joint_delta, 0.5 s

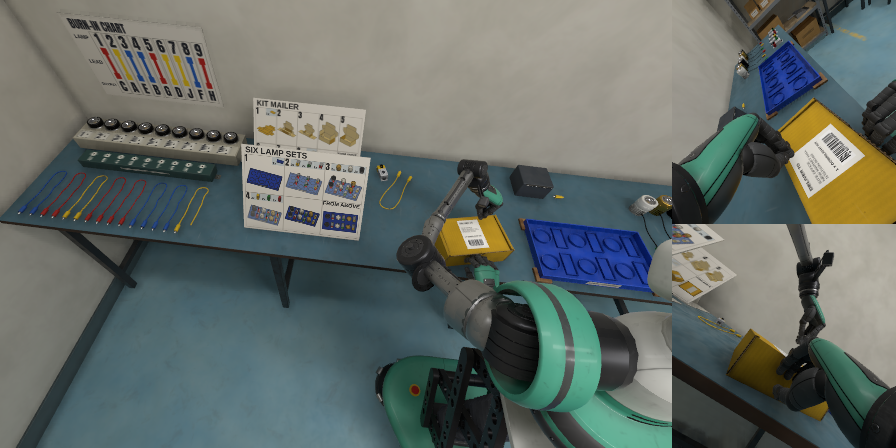R joints 17 13 -80 93 -74 -72 96, 386 96 844, 76 8 -64, 64 7 77, 15, tips 15 32 124, 21 61 125, 4 62 125, -12 62 122, -28 64 109. L joints 53 25 -44 76 78 -80 -53, 532 71 936, 0 0 -100, -8 100 0, 0, tips 13 -49 121, 21 -49 125, 4 -51 125, -12 -51 122, -28 -53 109. Torso joints 317. Base. Camera -142 527 1746, 58 2 -82, 10 -99 5

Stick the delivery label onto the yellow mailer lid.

R514478518467510508504501t500500500i500501500m500501500r500500500l501500500 L523477498447499499476500t506479488i498515492m500509495r500500500l500500500
